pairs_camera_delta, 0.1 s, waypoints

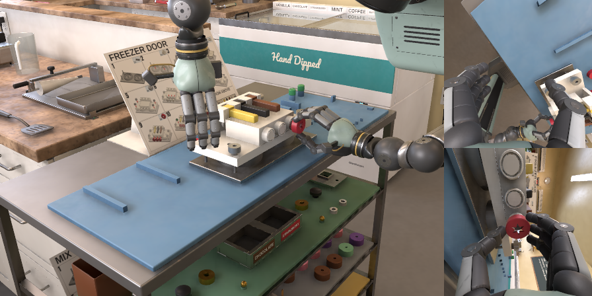R 206 -56 1234, -75 -30 59, 0 -89 -45, 39, tips 0 -29 145, 23 22 146, 0 27 147, -23 22 146. L -49 -38 962, 4 91 42, -24 -40 88, 98, tips 0 59 145, 23 -58 147, 0 -57 147, -23 -58 147. Base. Camera 566, -4 -91 -42

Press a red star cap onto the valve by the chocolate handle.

R: position x=+0 y=+0 z=+1 rotation rx=-0.7 ry=+0.0 rz=-0.6 grip=-15 thumb thumb_x=+0 thumb_y=+4 thumb_z=-1 index index_x=+0 index_y=+0 index_z=+0 middle middle_x=+0 middle_y=-7 middle_z=-1 ring ring_x=+0 ring_y=+0 ring_z=+0 | L: position x=+0 y=+0 z=+1 grip=+1 thumb thumb_x=+0 thumb_y=+0 thumb_z=+0 index index_x=+0 index_y=+0 index_z=+0 middle middle_x=+0 middle_y=+0 middle_z=+0 ring ring_x=+0 ring_y=+0 ring_z=+0 | base forward=+0 left=-1 turn_left=+0.0
